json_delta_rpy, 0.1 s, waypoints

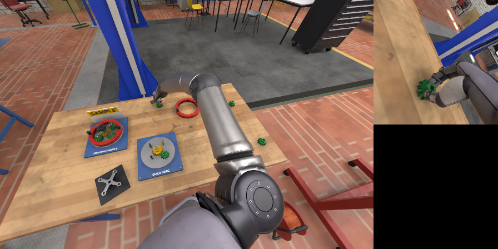R 679 -229 29, 0 -1 -100, 100 8 0, 13, tips 13 26 104, 20 52 105, 5 52 105, -8 34 49. Base. Head -35 54. Camera 111 -44 591, 48 -34 -81, -57 -82 0

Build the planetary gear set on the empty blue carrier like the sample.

{"arm": {"position": {"x": 0.1, "y": 0.4, "z": 19.1}, "rotation": {"roll": 0.0, "pitch": 0.1, "yaw": 0.1}, "grip": 0.00, "thumb": {"thumb_x": 1.0, "thumb_y": 11.4, "thumb_z": -3.1}, "index": {"index_x": -0.9, "index_y": -5.8, "index_z": -0.9}, "middle": {"middle_x": -1.0, "middle_y": -6.0, "middle_z": -2.0}, "ring": {"ring_x": 0.0, "ring_y": 0.5, "ring_z": -0.8}}, "base": {"forward": 0.2, "left": 0.8, "turn_left": 0.0}, "head": {"pan": 0.4, "tilt": -0.1}}
